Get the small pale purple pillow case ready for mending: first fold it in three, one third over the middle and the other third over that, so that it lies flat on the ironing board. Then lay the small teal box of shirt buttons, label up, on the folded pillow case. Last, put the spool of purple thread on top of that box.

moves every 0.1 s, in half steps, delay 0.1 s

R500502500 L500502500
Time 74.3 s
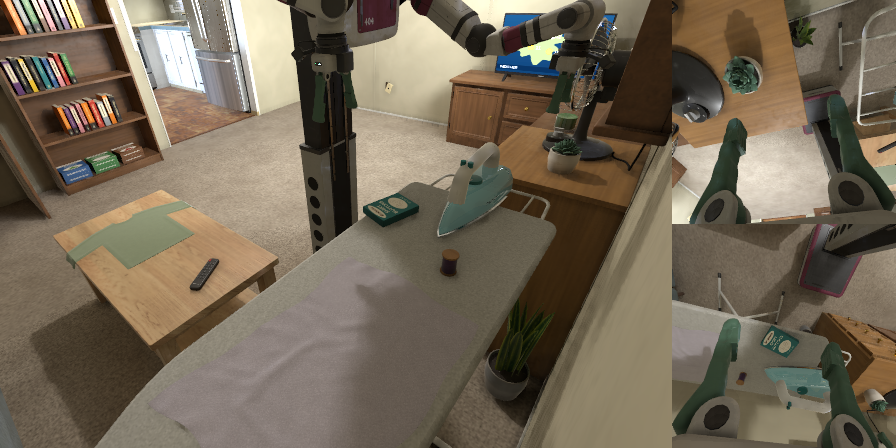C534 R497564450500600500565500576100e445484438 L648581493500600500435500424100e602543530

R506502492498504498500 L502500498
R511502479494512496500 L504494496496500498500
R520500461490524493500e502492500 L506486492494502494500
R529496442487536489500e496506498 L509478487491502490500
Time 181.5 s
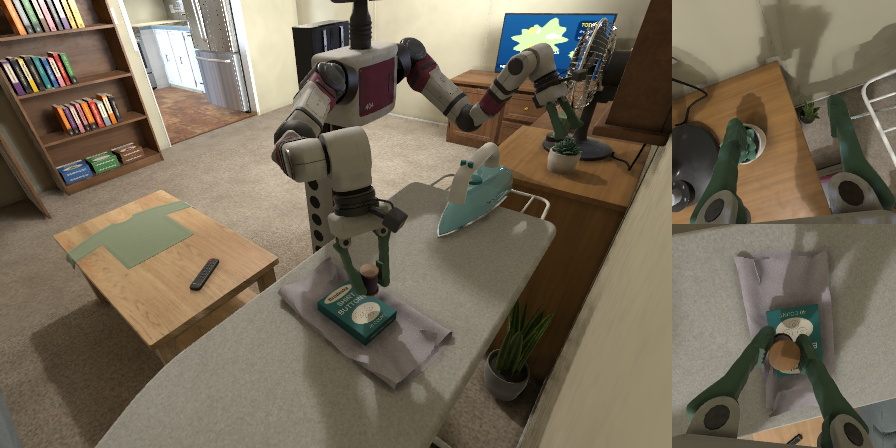C534 R507604350514594469407501462025e476567421 L654595481540578451426495432100e603600533

R481522491500504502500
R494526496
R498528500
R500528500
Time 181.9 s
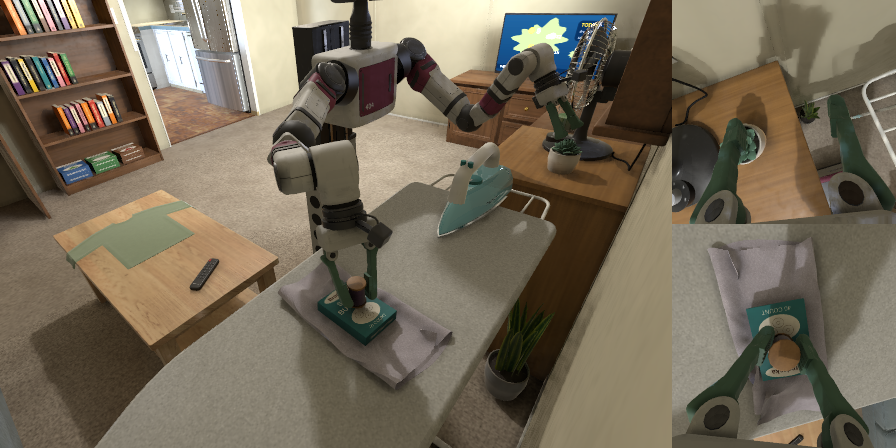C534 R504609349512594469407500464025e476568421 L655595481540578452427495432100e603600533

R500518500
hold
hold
R500504500500500500533
hold
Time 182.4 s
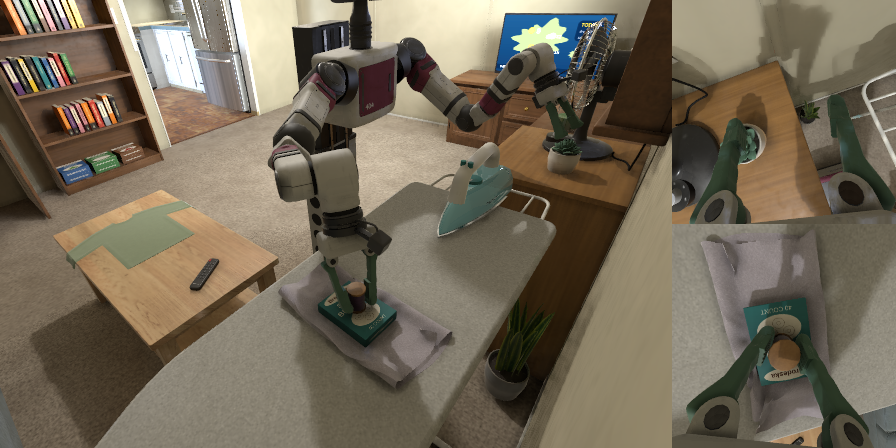C534 R504611349512594468407500464025e475569421 L655595481540578452427495432100e603600533

hold
hold
hold
hold
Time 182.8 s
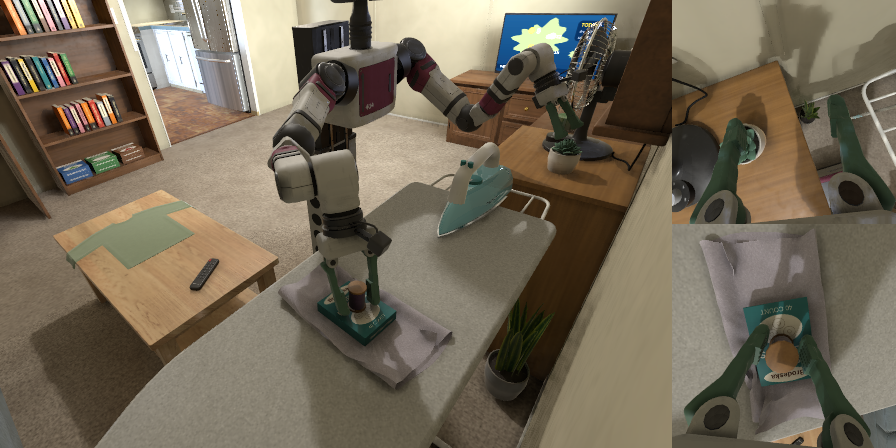C534 R504612349512594468407500464042e475570421 L655595481540578452427495432100e603600533

hold
hold
hold
R500488502
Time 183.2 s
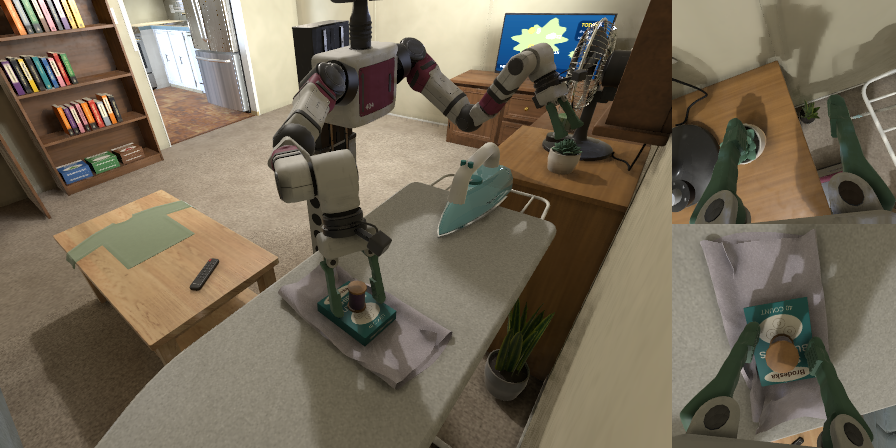C534 R504611349512594468407500464058e475570421 L655595481540578452427495432100e603600533

R500470504
R498454508
R497446510
R497442516
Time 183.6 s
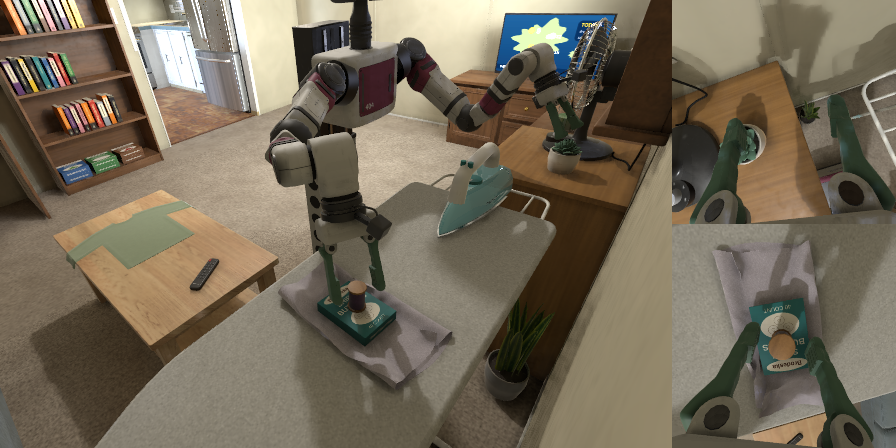C534 R504602350512594468407500464058e474566421 L655595481540578452427495432100e603600533

R497442526
R496442540
R495438556
R495440564
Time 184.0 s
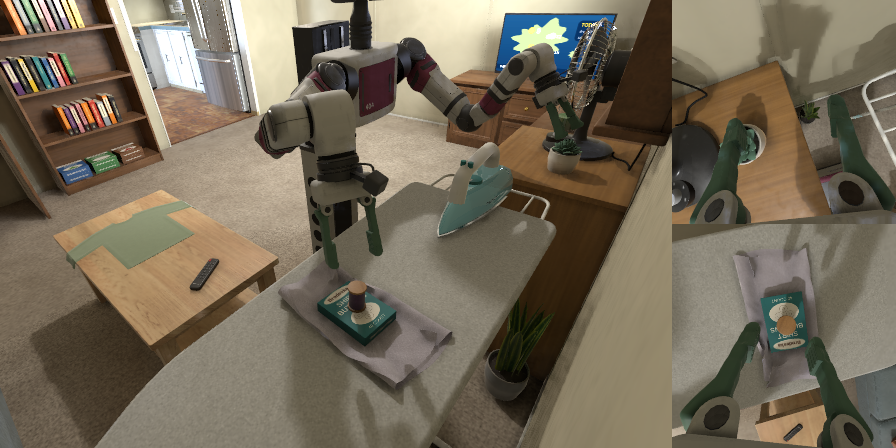C534 R503588359512594468407500464058e467561423 L655595481539578452427495432100e603600533

R495446562
R495456550
R496468536
R499482522
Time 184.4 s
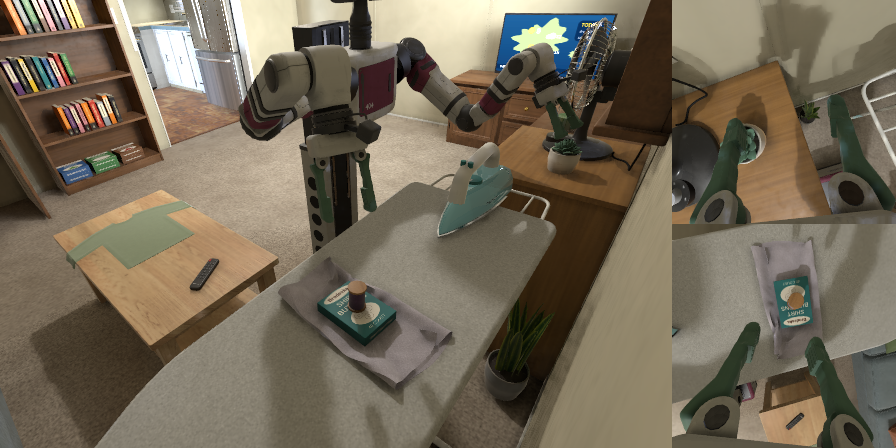C534 R502577370512594468407500464058e459555426 L655595481540578452427495432100e603600533

R501494510
hold
hold
hold
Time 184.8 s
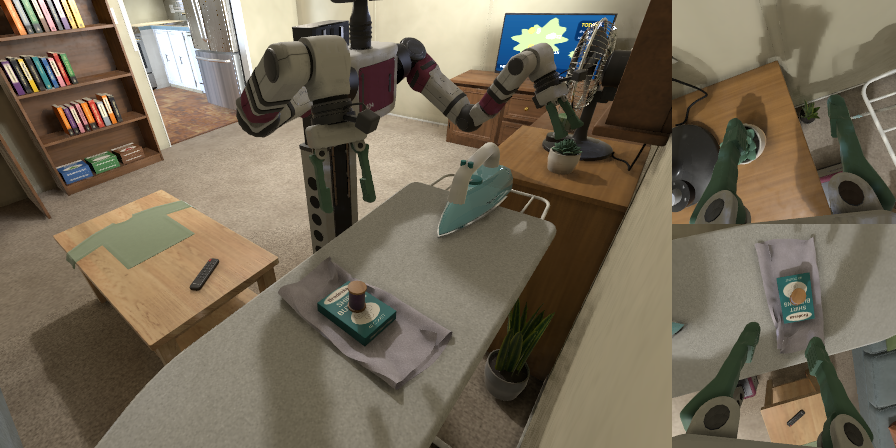C534 R502576371512594468407500464058e459554426 L655595481540578452427495432100e603600533

hold
hold
hold
hold
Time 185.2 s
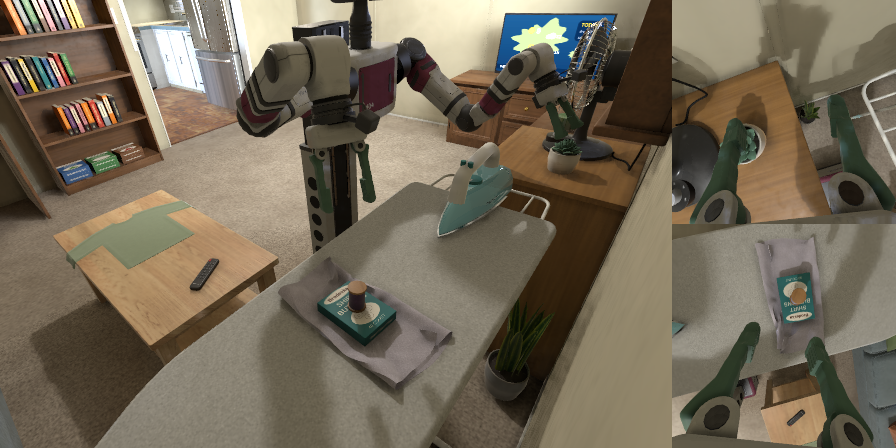C534 R502576371512594468407500464058e459554426 L655595481540578452427495432100e603600533

hold
hold
hold
hold
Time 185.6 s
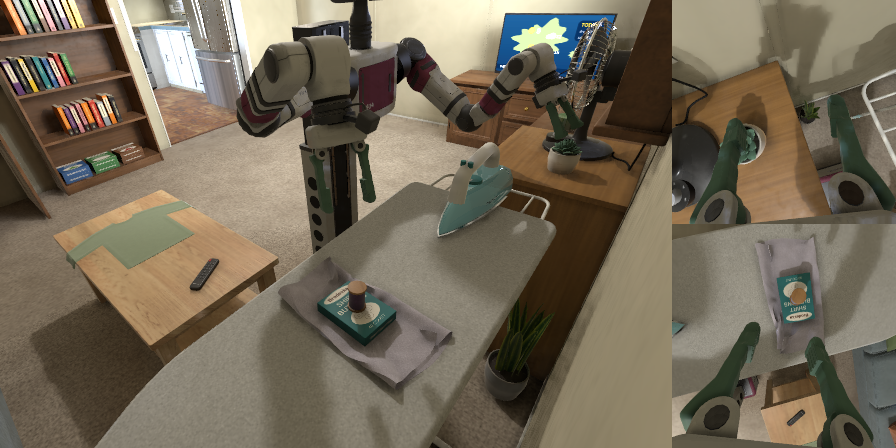C534 R502576371512594468407500464058e459554426 L655595481540578452427495432100e603600533

done
